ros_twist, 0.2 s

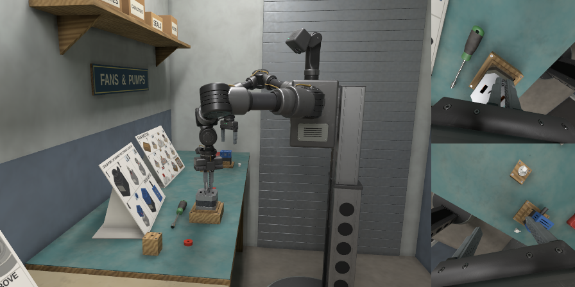R 484 -391 986, 0 0 -100, 78 -62 1, 94. L 451 274 917, 0 -1 -100, -89 -46 1, 9. Base. Camera 144 1563 1344, 21 -96 -19, -98 -21 0

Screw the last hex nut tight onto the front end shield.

right_twist: {linear: {x: 0.000, y: 0.000, z: 0.000}, angular: {x: 0.00, y: 0.00, z: 0.00}}
right_gripper: {position: 0.094}
left_twist: {linear: {x: -0.002, y: -0.002, z: 0.000}, angular: {x: 0.04, y: -0.01, z: -1.99}}
left_gripper: {position: 0.000}
cmd_vel: {linear: {x: 0.000, y: 0.000}, angular: {z: 0.00}}
